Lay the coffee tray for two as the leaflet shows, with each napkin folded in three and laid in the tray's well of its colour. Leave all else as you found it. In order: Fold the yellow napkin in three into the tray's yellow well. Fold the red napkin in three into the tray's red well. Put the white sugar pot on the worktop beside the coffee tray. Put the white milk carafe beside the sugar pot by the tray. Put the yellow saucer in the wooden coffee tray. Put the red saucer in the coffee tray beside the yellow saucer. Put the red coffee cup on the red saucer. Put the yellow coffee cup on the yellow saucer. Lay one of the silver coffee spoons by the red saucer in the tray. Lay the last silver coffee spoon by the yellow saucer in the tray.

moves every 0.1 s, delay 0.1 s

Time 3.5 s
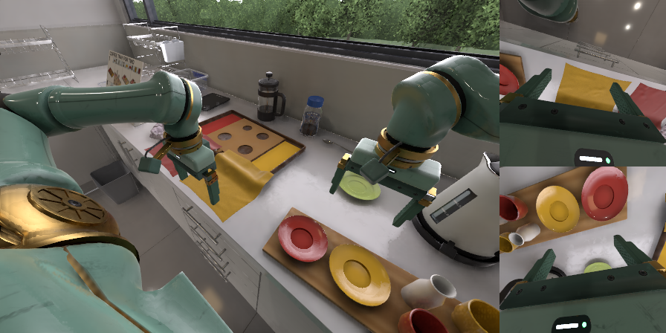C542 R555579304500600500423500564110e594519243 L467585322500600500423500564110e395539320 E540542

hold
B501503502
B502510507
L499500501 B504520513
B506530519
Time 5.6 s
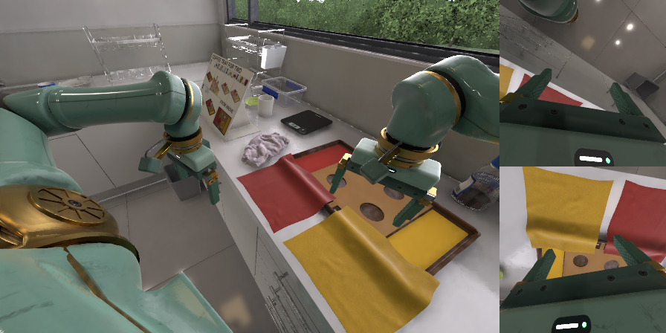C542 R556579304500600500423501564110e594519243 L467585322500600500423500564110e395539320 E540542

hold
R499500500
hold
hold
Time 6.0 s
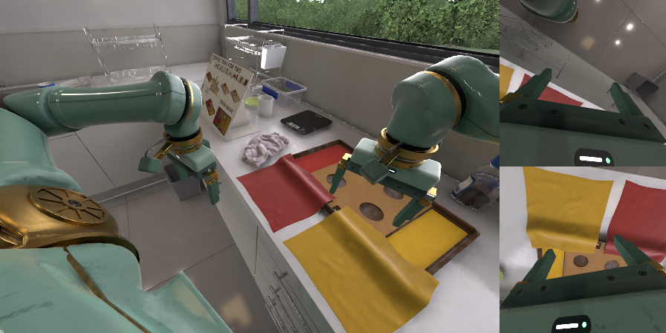C542 R555579304500600500423500564110e594519243 L467585322500600500423500564110e395539320 E540542

hold
hold
R500499497500503500500 L503499498500503500500
R500499493500506500493 L506499497500506500493
R500500490500510500500 L511499495500510500500
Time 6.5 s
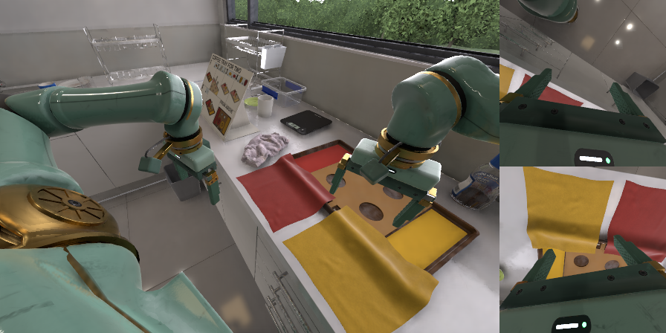C542 R555579304500600500424500565110e594519243 L468585322500600500424500565110e396541321 E540542

R499500488500514500489 L514499494500514500494
R499500487500516500500 L517499493500516500500
R500500486500517500494 L518500492500517500494
R500501485500517500500 L518501492500517500500e525509515
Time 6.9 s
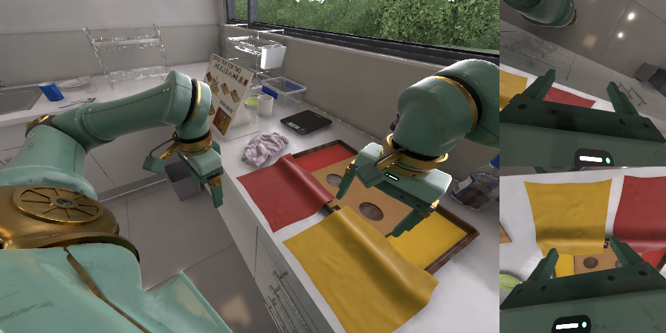C542 R555579299500600500438500578097e597519240 L473585319500600500438500578097e405553327 E540542

R499501485500517500495 L517501492500517500495e522503513
R498501485500517500500 L517500491500517500500e522502512
R498501486500517500494 L518500491500517500494e523502511
R498503485499517500500 L518500492500517500500e523502510
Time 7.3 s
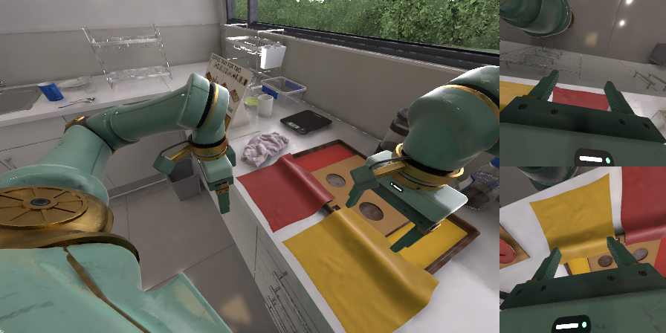C542 R555579293501600500460500592086e601520236 L481585316500600500460500591086e415556333 E540542

R499503485499517500495 L517501492500517500495e522501509
R499503485500516500500 L517502492500517499500e522501509
R499502485500516500494 L517502492500517499494e522501508
R499502486500517500500 L517501492500517500500e522500507
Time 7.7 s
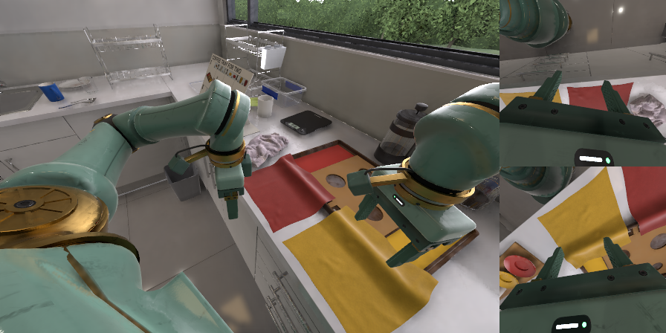C542 R554581287501600500484500599075e604522234 L488586313500600500484500599075e425557337 E540542

R498502487500517500494 L517501493500517500494e521499505
R497504486500517501500 L517502493500516499500e521500505
R497504487500517501495 L518503494500516499495e521500505
R498504487500517500500 L518503494500517500500e521500504
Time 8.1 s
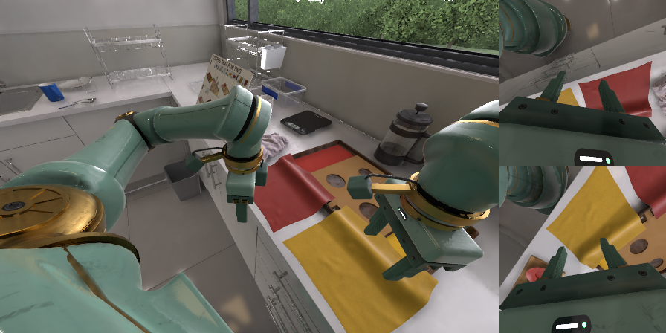C542 R554582282500600500510500600063e606524231 L496587310500600500509500600063e435557340 E540542

R499503487500517500494 L518502494500517500494e521499503
R498504486500517500500 L517502493500517499500e520499502
R497505487499517500495 L518502493500517499495e520499502
R497506488499517500500 L518503494500517499500e520498501
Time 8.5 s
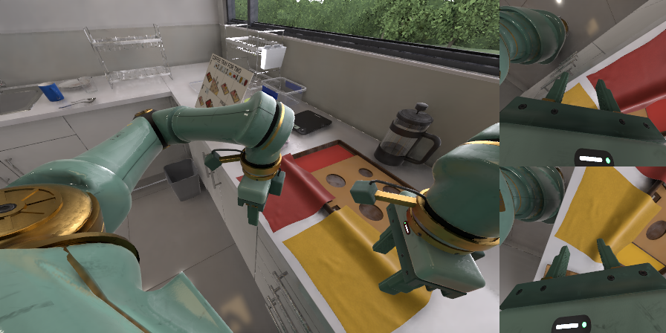C542 R553584276500600500535500594052e609527229 L503588308500600500534500594052e444556342 E540542

R497507487500516500496 L518503494500517500496e520499501
R497510486500516500500 L518506494500517500500
R496513486500517500495 L518509493500517499495
R496516487500517500500 L518513494500517499500
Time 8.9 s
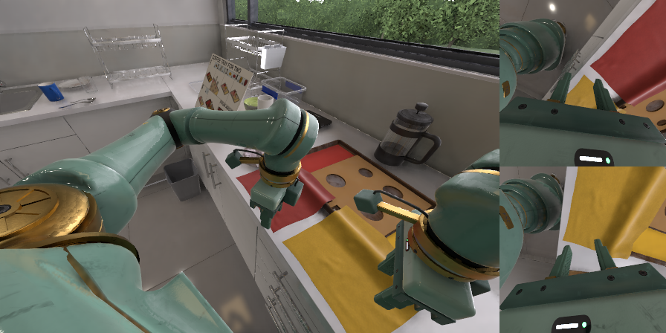C542 R552588271500600500557500582043e610531227 L511590305500600500557500582043e453556342 E540542

R497519487500517500496 L518516494500517500496
R497522487500517500500 L519517494500516500500
R497523488500517500496 L519518494500516499496
R497524489500516500500 L517517495500516499500e514516492
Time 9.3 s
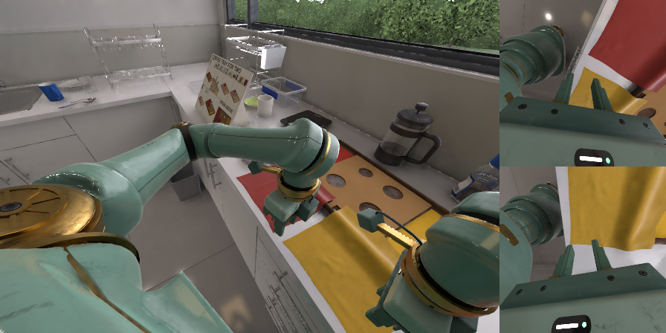C542 R551596265500600500576500565034e612538226 L519597303500600499576501565034e461564339 E540542

R497523489500515500500 L515516495501515499500e512510494
R497518491500511500500 L512513496501512499500
R498512493500508500500 L508509497500508500500
L504504498500504500500
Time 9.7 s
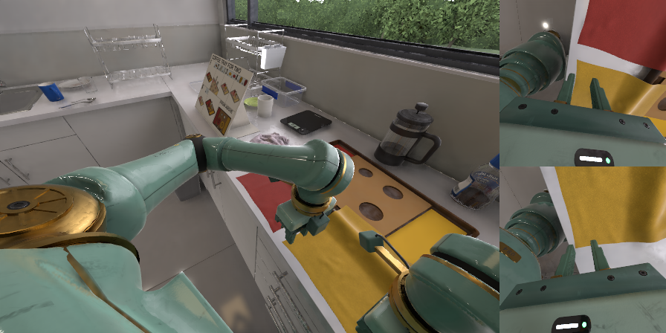C542 R550605261500600500588501547030e612545225 L526604301500600500588500548030e466570336 E540542

R499501498500501500503 L501501499500501499503
hold
R500500500500500500496 L500499500500500500495
hold
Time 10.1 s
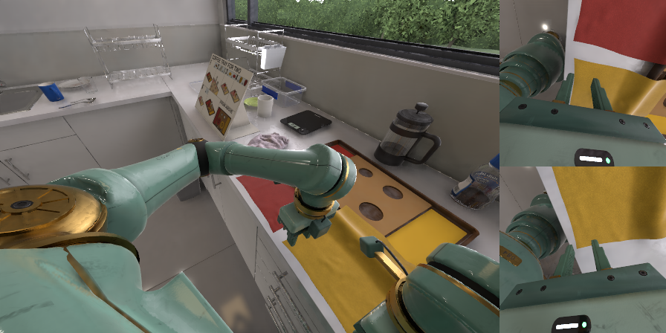C542 R550607260500600500590501544033e613547224 L527605301501600500590499544033e467572335 E540542

R500499500
hold
hold
hold
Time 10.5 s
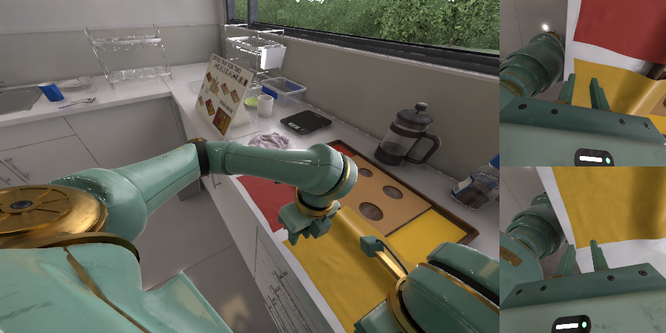C542 R550607260500600500590501544029e613547224 L527605301500600500590500544028e468572335 E540542

R500502499 L500502500
R500505499 L500505500
R501509499 L500509500
R501512499 L501512499
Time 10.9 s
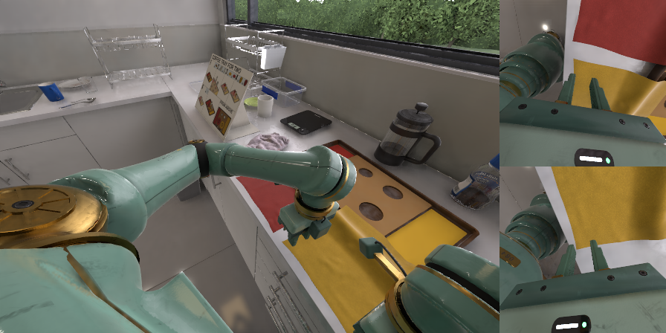C542 R550608260500600500590501544029e613547224 L527606301500600500590500544028e467572335 E540542

R501514499 L501513499
R501514500 L501514500
R500513500 L501513500
R499512500 L500512500
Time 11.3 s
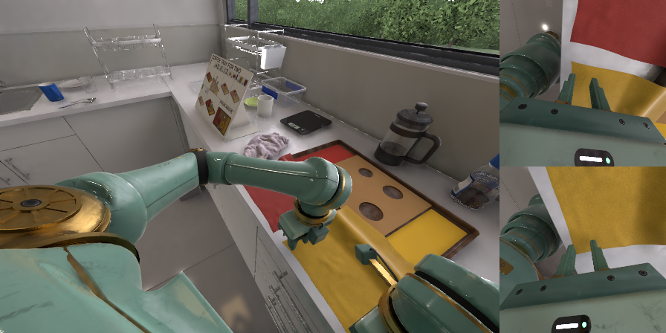C542 R550614260500600499590501544029e613551223 L528612301500600499590500544028e466577333 E540542

R499509500 L500510500
R500506500 L499507500
R500503500 L499503499
hold
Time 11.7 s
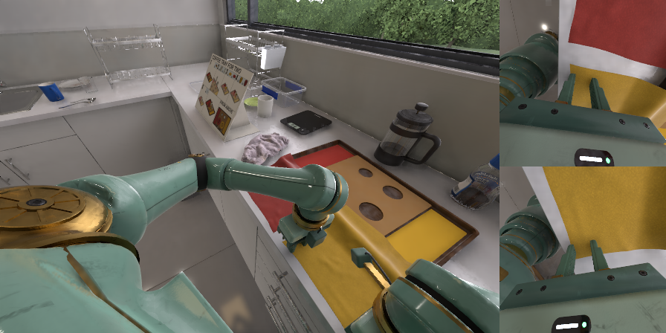C542 R550618260500600500590501544029e612553224 L528616301501600500590500544028e466581331 E540542

hold
R500502500500500500492 L500503499500500500493
Le499506497
hold
hold
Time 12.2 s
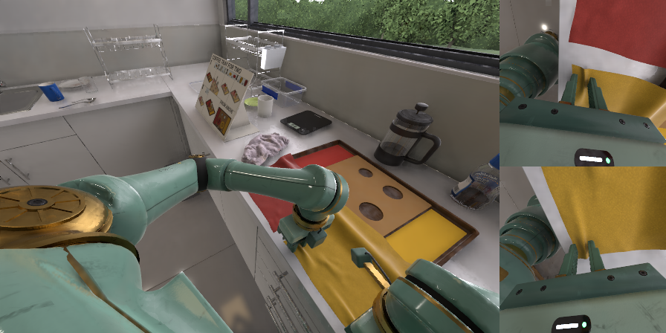C542 R550618260500600500590501544021e612553224 L528615301501600500590500544021e466581331 E540542

R501502500500500500496 L500503500500500500495
hold
hold
hold
R500502500500500500494 L499503500500500500495
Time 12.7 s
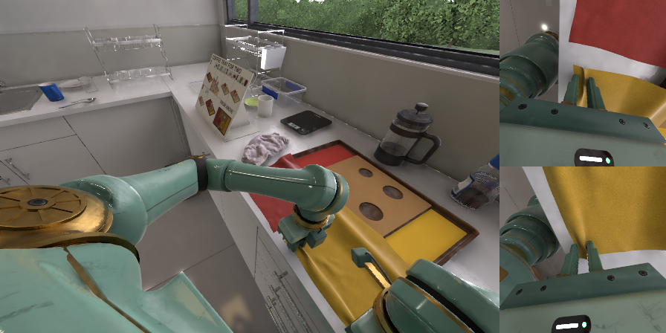C542 R550618260500600500590501544017e612553223 L528615301500600500590500544017e466581331 E540542

hold
hold
hold
R500502500500500500497 L500503500500500500497
L500503500500500500504
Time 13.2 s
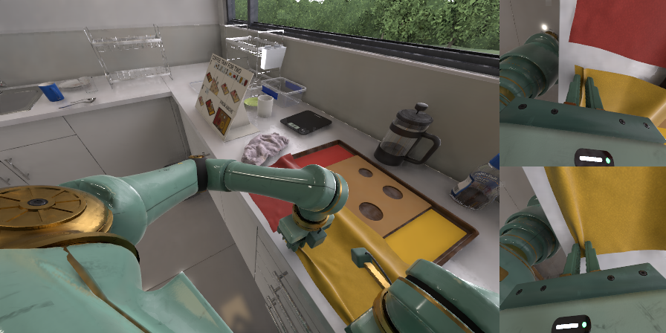C542 R550618260500600500590501544011e612553224 L528615301501600500590500544012e466581331 E540542

L500503500500500500514
hold
L499503500500500500495
L499503500500500500490
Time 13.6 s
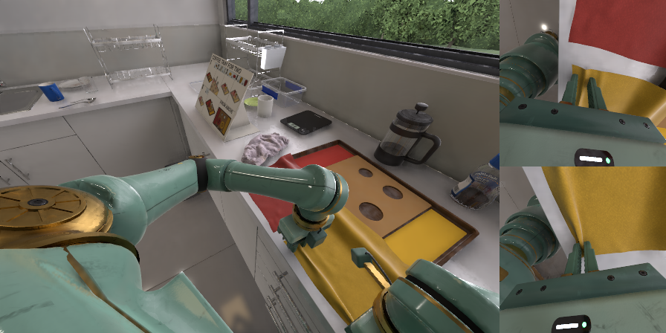C542 R550618260500600500590501544008e612553223 L528615301501600500590499544022e466581331 E540542

L499503500500500500495
hold
hold
hold
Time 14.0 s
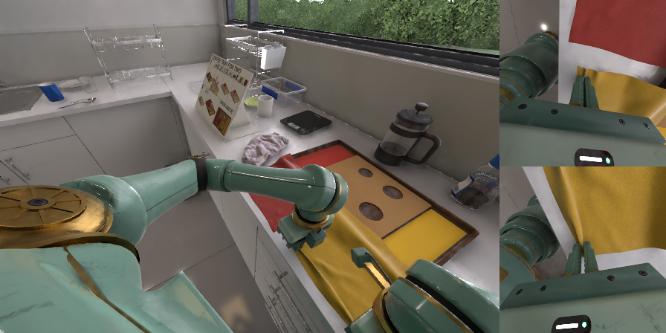C542 R550618260500600500590501544008e612553223 L528615301501600500590499544002e465581331 E540542

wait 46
E492501
E470503
E438507
E405511
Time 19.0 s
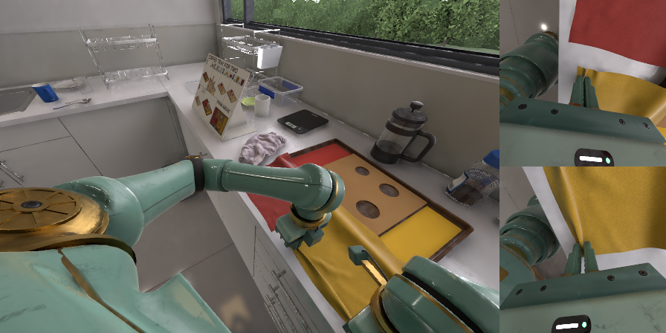C542 R549618262500600500588501547008e612553228 L526615302501600500588499547002e462581330 E538542

E379514
E367515
E371515
E390512
